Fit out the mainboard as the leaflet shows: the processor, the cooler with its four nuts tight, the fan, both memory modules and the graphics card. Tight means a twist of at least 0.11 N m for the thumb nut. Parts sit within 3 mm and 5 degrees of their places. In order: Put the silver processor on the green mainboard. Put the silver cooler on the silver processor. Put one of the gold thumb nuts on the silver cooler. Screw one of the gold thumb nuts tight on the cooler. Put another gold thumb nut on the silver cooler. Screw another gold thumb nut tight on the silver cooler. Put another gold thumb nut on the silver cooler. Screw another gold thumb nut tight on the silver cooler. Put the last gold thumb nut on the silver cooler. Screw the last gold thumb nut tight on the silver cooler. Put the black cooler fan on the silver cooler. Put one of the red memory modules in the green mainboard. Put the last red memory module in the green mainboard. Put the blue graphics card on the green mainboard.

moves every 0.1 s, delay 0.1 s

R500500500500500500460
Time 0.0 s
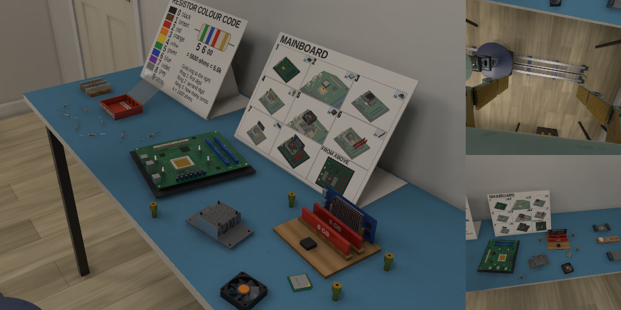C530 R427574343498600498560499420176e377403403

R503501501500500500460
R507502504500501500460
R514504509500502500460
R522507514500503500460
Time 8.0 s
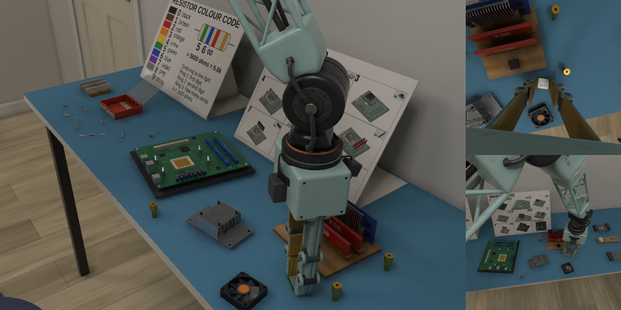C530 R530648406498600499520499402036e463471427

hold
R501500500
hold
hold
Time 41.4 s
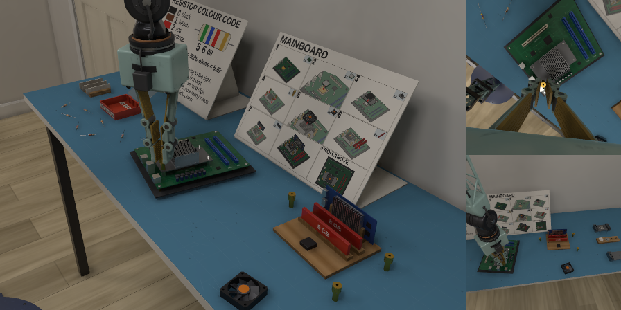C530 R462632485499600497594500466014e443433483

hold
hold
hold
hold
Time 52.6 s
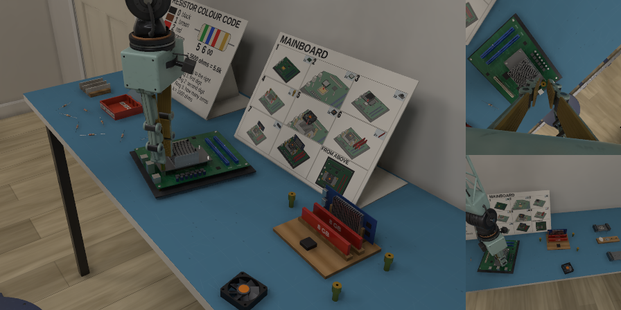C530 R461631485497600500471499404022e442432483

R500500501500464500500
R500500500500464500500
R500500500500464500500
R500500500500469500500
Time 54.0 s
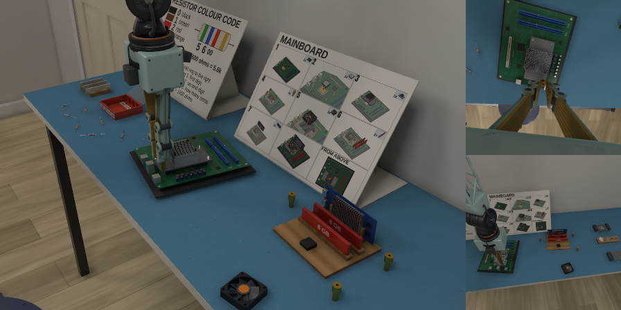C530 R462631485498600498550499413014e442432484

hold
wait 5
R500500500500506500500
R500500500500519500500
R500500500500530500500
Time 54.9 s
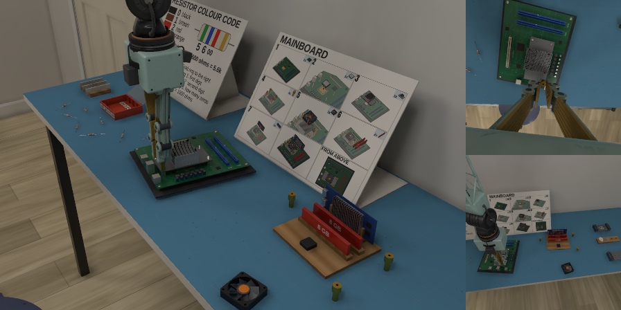C530 R462631485498600498547499412013e442432484

R500500500500535500500
R500500500500536500500
R500500500500536500500
R500500500500535500500
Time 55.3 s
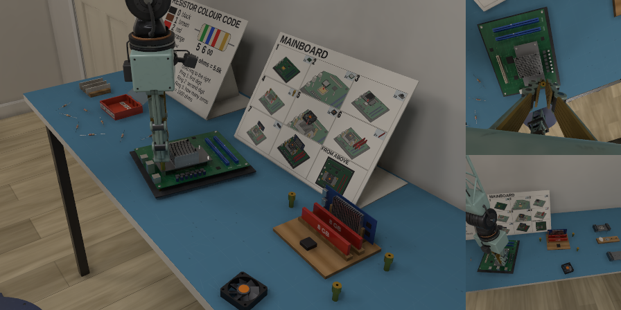C530 R461631485497600499501499400013e442432483

R500500500500535500500
R500500500500536500500
R500500500500536500500
R500500500500535500500
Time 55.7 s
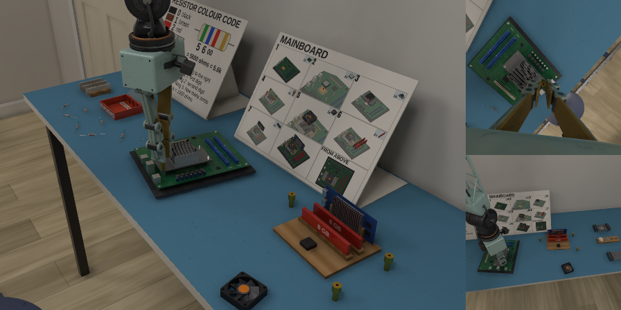C530 R461631485497600501451499413013e442432483

R500500500500535500500
R500500500500535500500
R500500500500535500500
R500500500500536500500
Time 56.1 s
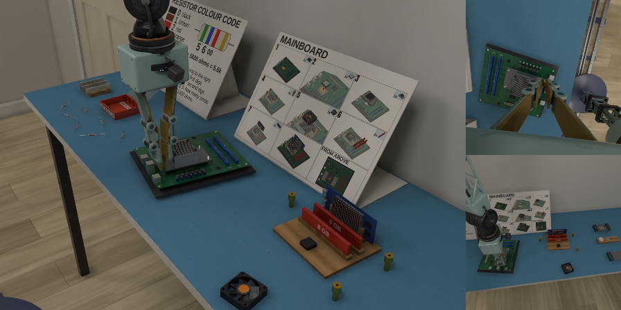C530 R461631485497600502414499448013e442432483

R500500500500536500500
R500500500500535500500
R500500500500535500500
R500500500500535500500
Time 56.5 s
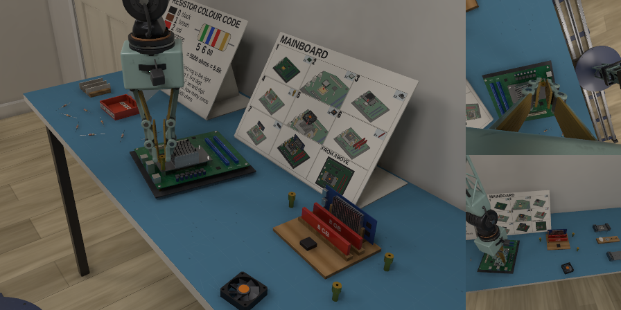C530 R461631486499600503400499498013e442432483

R500500500500527500500
hold
hold
R500500500500500500500
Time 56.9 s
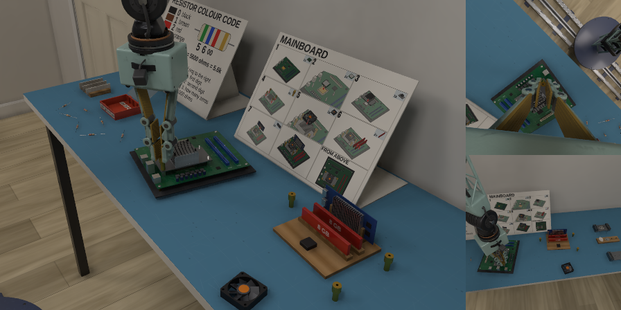C530 R461631486500600504406499534013e442432483

R500500500500500500515
R500500500500500500509
hold
hold
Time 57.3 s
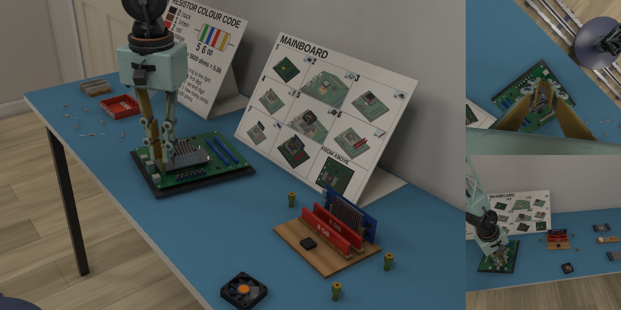C530 R461631486500600504406499534024e442432483

hold
hold
hold
R500500500500500500478
hold
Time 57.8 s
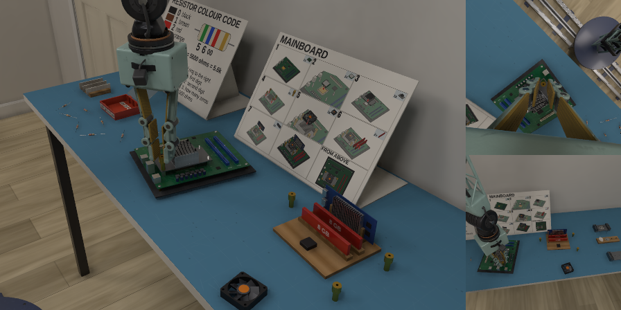C530 R461631486500600504406499534019e442432483

hold
hold
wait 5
R500500500500501500500
R500500500500507500500
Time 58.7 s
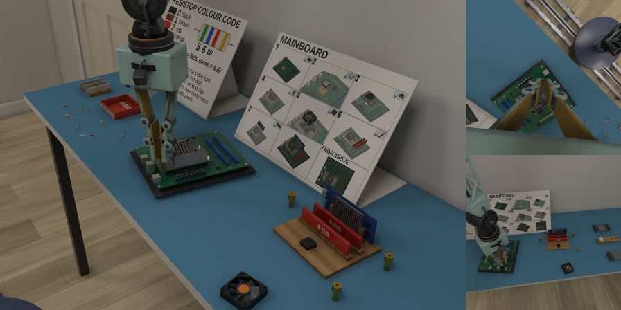C530 R461632486500600504406499534013e442432483

R500500500500513500500
R500500500500516500500
R500500500500516500500
R500500500500516500500
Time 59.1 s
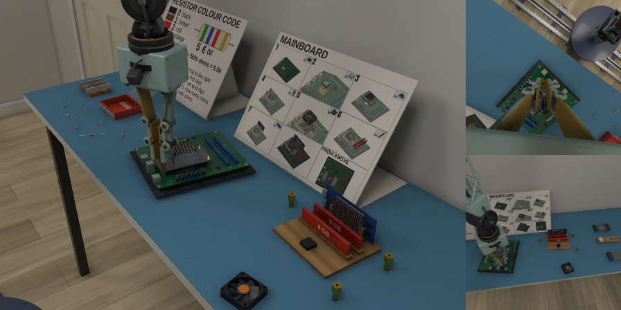C530 R461632486501600504414499551013e442432483

R500500500500516500500
R500500500500516500500
R500500500500516500500
R500500500500516500500
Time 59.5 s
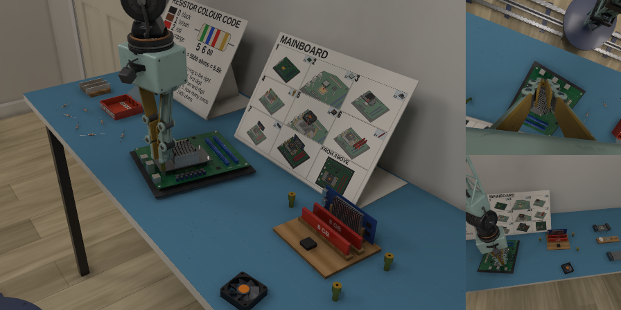C530 R461632486502600503428499570013e442432483

R500500500500515500500
R500500500500515501500
R500500500500516501500
R500500500500516500500
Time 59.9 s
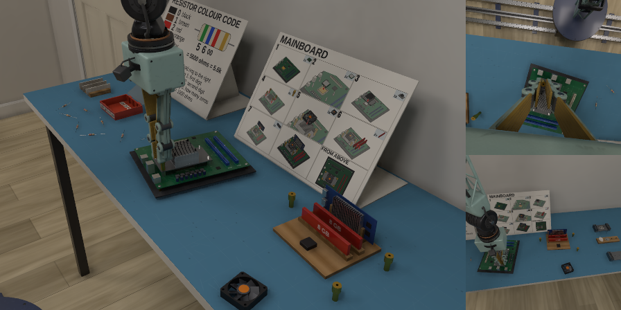C530 R462632486502600503446499584013e442432483

R500500500500516499500
R500499500500514500500
R500499500500509501500
hold
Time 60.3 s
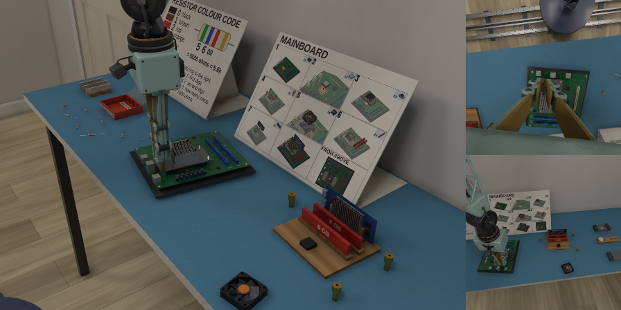C530 R462632486502600502465499594013e442432483

hold
R500500500500500500514
R500500500500500501509
hold
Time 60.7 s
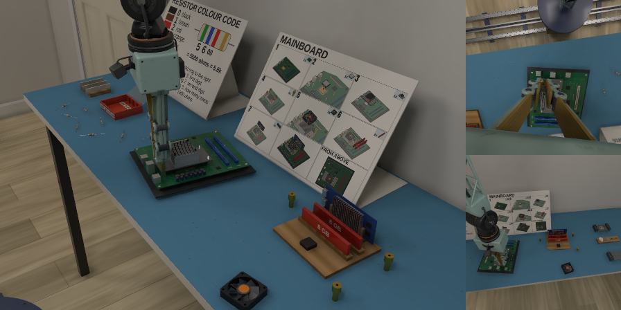C530 R462632486502600503466498594013e442432483

hold
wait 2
R500500500500497500500
R500500500500484500500
R500500500500471500500
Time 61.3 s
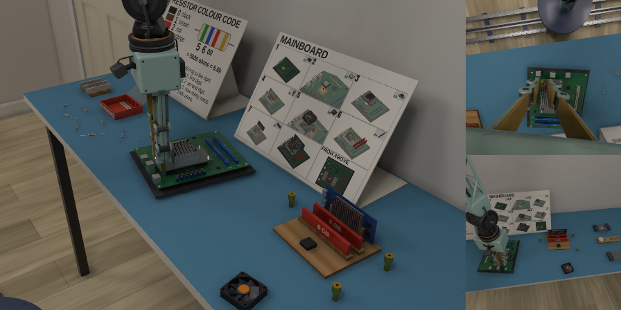C530 R462632486502600503465498594022e442432483

R500500500500465500500
R500500500500464500500
R500500500500464499500
R500500500500464499500
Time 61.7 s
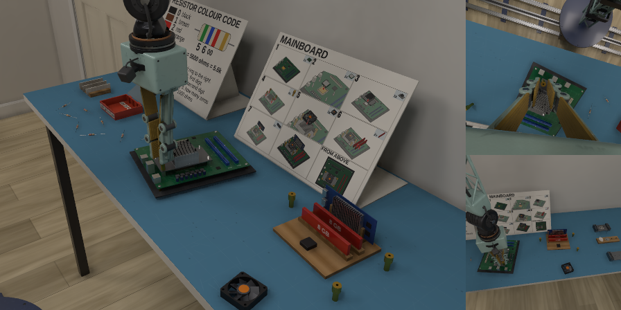C530 R461631486501600503427498568022e442432483

R500500500500464500500
R500500500500464500500
R500500500500464500500
R499500500500464500500
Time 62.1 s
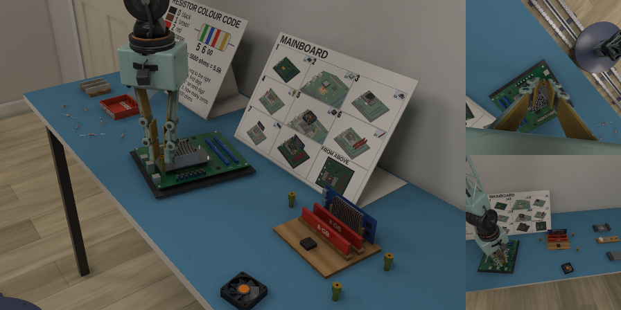C530 R461632486499600503402499522022e442432483

R500500500500464500500
R500500500500464500500
R500500500500464500500
R500500500500465500500
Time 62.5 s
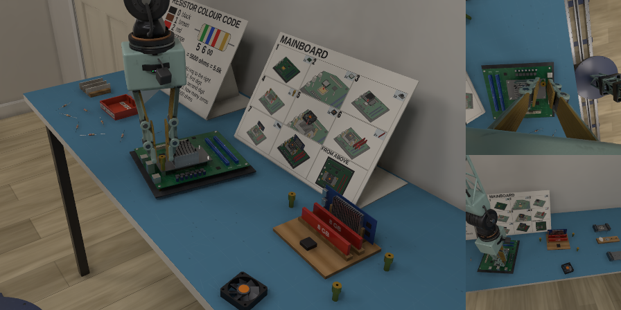C530 R461631486498600503405499469022e442432483

R500500500500464499500
R500500500500464499500
R500500500500464500500
R500500500500464500500
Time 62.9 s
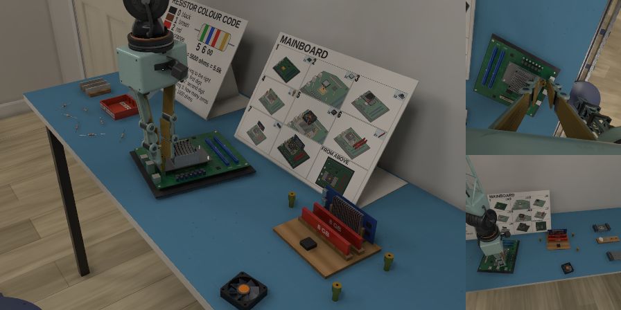C530 R461631485498600501433500425022e442432483

R500500499500464500500
R500500500500464500500
R500500500500465500500
R500500500500465500500
